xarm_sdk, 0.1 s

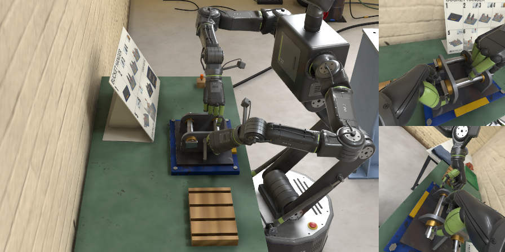R 441 153 964, 0 2 -100, 23 97 2, 41, tips 15 8 124, 15 85 126, 6 44 74, -10 40 66, -22 39 60. L 473 268 939, -20 -54 -82, -97 25 7, 23, tips 14 -21 124, 14 -71 125, 7 -45 62, -10 -43 56, -22 -42 51. Base. Camera 1008 1538 2072, -25 -75 -61, -96 29 3
right.set_servo_cartesian([440.6, 153.2, 964.3, 179.1, -0.3, 166.5])
right.set_gripper_position(362)
right.move_thumb(15.0, 8.2, 124.1)
right.move_index(15.1, 84.7, 125.6)
right.move_middle(6.1, 43.5, 74.2)
right.move_ring(-10.0, 39.9, 65.9)
right.move_little(-21.5, 39.1, 59.6)
left.set_servo_cartesian([473.4, 268.2, 938.7, 174.9, -35.1, -101.4])
left.set_gripper_position(200)
left.move_thumb(13.8, -20.9, 124.1)
left.move_index(14.3, -71.5, 125.2)
left.move_middle(6.5, -45.4, 62.4)
left.move_ring(-10.0, -43.1, 55.9)
left.move_little(-21.9, -41.8, 50.6)
base.move(0.0, 0.0, 0.0)

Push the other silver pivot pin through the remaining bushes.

right.set_servo_cartesian([440.3, 151.2, 965.2, 178.4, -0.4, 166.5])
right.set_gripper_position(355)
right.move_thumb(15.0, 8.6, 124.5)
right.move_index(15.1, 83.2, 125.6)
right.move_middle(6.3, 43.5, 74.3)
right.move_ring(-10.1, 39.9, 66.0)
right.move_little(-21.0, 39.1, 59.1)
left.set_servo_cartesian([472.5, 267.3, 938.3, 174.8, -35.1, -101.3])
left.set_gripper_position(68)
left.move_thumb(19.6, -50.6, 115.2)
left.move_index(19.2, -41.6, 115.2)
left.move_middle(6.6, -44.6, 62.9)
left.move_ring(-10.1, -43.4, 55.7)
left.move_little(-21.4, -41.4, 50.9)
base.move(0.0, 0.1, 0.0)
